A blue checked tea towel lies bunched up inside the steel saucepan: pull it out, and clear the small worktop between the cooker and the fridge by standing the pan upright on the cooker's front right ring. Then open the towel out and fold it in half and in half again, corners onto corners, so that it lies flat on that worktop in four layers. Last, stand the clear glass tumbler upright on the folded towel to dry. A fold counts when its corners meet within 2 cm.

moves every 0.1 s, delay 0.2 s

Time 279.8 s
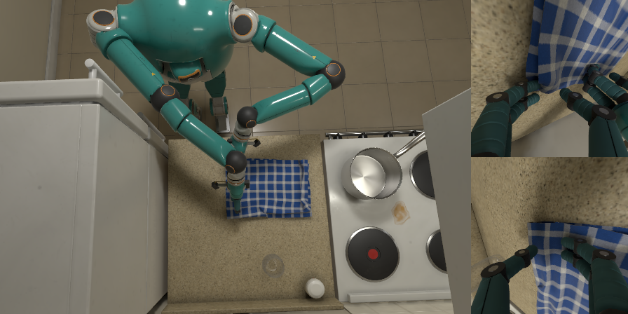C579 R498785261501586448494552585035t500473645i512526647m488526647e441730341 L492784296474580446522451416030t500525645i512478647m488477647e573732361

R500502496498500500500 Li500490502
R501501496498500500500
hold
hold
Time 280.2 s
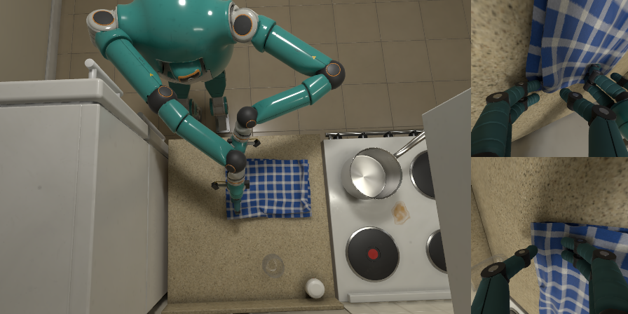C579 R498785260502584445494555583036t500473645i512526647m488526646e440729339 L492784296474580446522451416030t500525645i512478647m488477647e573732361

hold
Li500489502
hold
L500500500
L500497501
L500494502
L500492503
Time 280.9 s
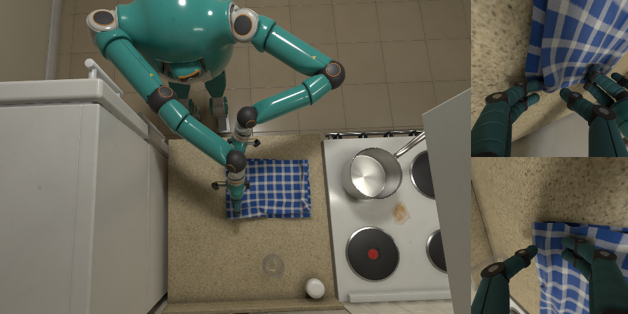C579 R498785260502583445494555583036t500473645i512526647m488526646e440729339 L492784296474580446522451416031t500525645i512477647m488477647e573732361

L501490505i500501500
L502489508i500507498
L502489510i500508498
L502489509i500506499
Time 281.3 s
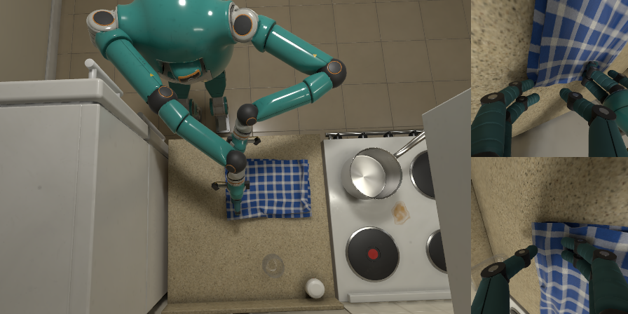C579 R498785260502583445494555583036t500473645i512526646m488526646e440729339 L492780298474580446523451416034t500525645i512469648m488477647e574729363

L501493506
Li500502500
L500501500
Ri500502501
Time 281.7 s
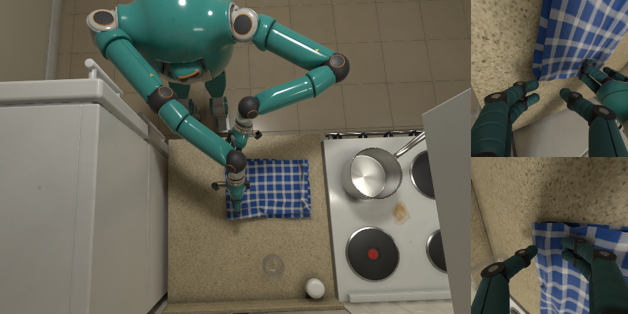C579 R498785260502583445494555583036t500473645i512526646m488526646e440729339 L493776302474580446523451416031t500525645i512476647m488477647e575727365

Rm500501501
hold
hold
hold
Ri500502500m500501500 L500501499
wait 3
L497501501501496503500
L494502501502492505500
L491503501503490507500
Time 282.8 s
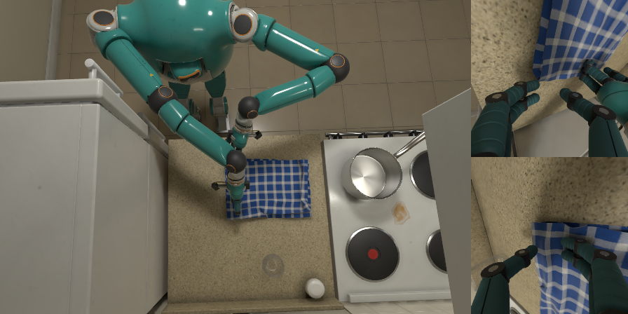C579 R498785260502583445494555583036t500473645i512526646m488526647e440729339 L493777302474580446523451416030t500525645i512477647m488477647e575727365

L489504502503489509500
L489504502503488509500
L490504502504488509500e493506491
L490504501504488509500e493506491
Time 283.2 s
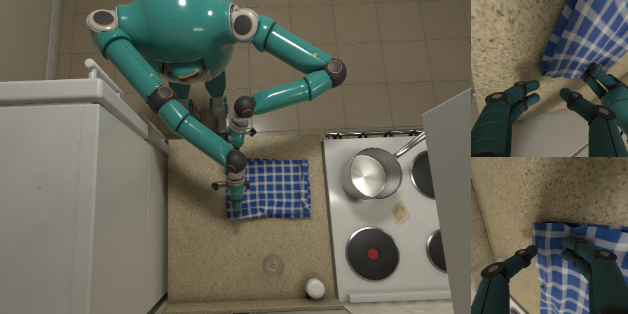C579 R498785260502583445494555583036t500473645i512526646m488526647e440729339 L488778303473579445542458419030t500525645i512477647m488477647e574730362

L489503501503488509500e494508491
L489503502503487509500
L490504502503488508500
Ri500503501 L492503501503491507500
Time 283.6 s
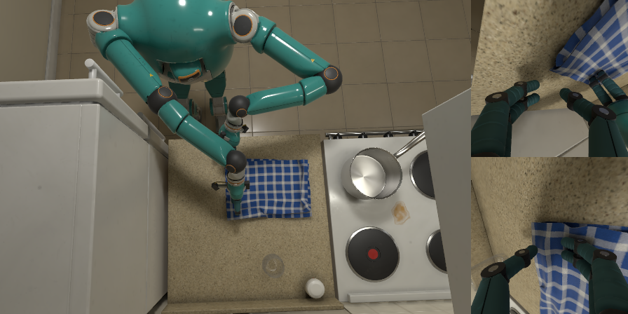C579 R498785260502583445494555583036t500473645i512526646m488526647e439729339 L484779303473579444562470427030t500525645i512477647m488477647e571733358

L494502501502494505500
L497501500501496502500
hold
hold
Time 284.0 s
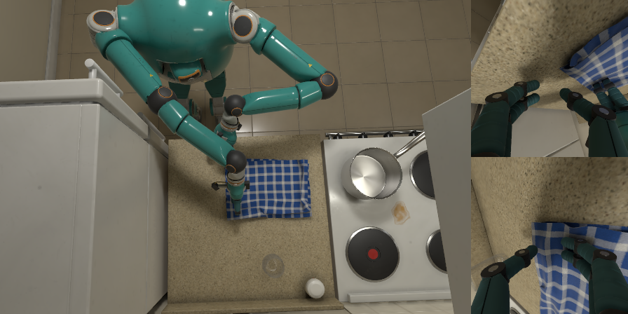C579 R498785260502583445494555583036t500473645i512526646m488526647e439729339 L480781304473578444573478435030t500525645i512477647m488477647e569737355

hold
L511494505500503497500t500508500i500491500m500491500
L522488509501506493500t500517500i500483500m500483500
R500501500 L531484509502509491500t500520500i500479500m500479500
R500500500499500501500 L537485507503510489500
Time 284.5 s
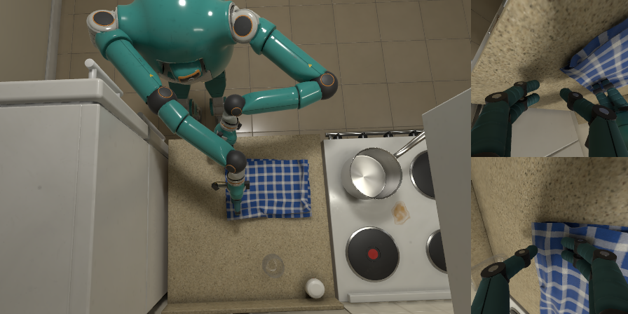C579 R498785260502583445494555583036t500473645i512526646m488526647e439729339 L482780305474579444572477434034t500526645i512475647m488475647e570736357

R500495500496500503500 L541488503504511488500
R501489501493501505500 L544491500505511487500t500503500e512477529
R501484502492502506500i500501500 L546492498506511486500e509480525
R501484506494502506500i500499500m500499500 L546493497507512486500e507484520
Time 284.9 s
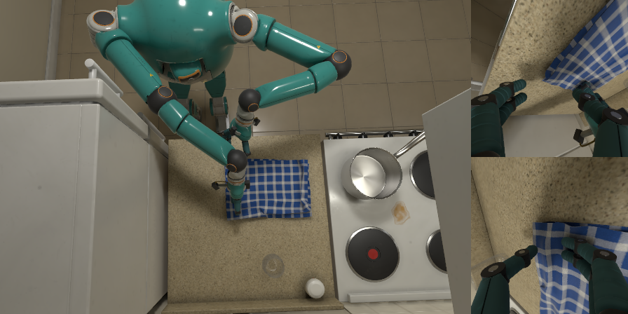C579 R498784260500582443493557582036t500473645i512527647m488526647e439728339 L498773308479585451557470424072t500545645i512456647m488456647e578725369

R499486513501503503500i500498500 L545495495507512487500
R497488519508505500500 L545497492506512487500
R497488524512507499500 L546500487508512488500
R498491528515507499500 L547503483510511489500
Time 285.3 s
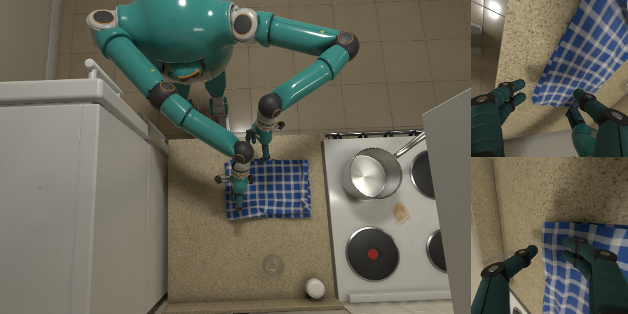C579 R498778263492578438491562578036t500473645i512527647m488526647e441723341 L518770307489592462536468412074t500546645i512455647m488455647e581718379

R498492527515506498500 L547505479511511489500
R497493526514507498500 L546506476511511489500
R497495524512507499500 L544507476511511489500
R498497524511507500500 L543507477510510490500
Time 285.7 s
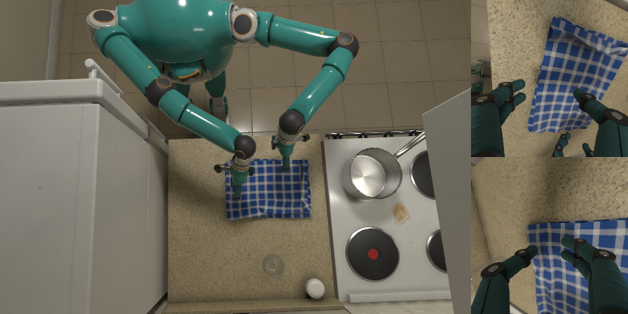C579 R497773275489589455501545589036t500473645i512526647m488526647e440718341 L540771300500597477515477404074t500546645i512455647m488455647e580719376

R498497523511507500500 L536508480508509491500
R498498522511507499500 L528509483507507493500
R497499521510507499500 L520511486506505495500
R497499517509505499500 L515512488504504496500
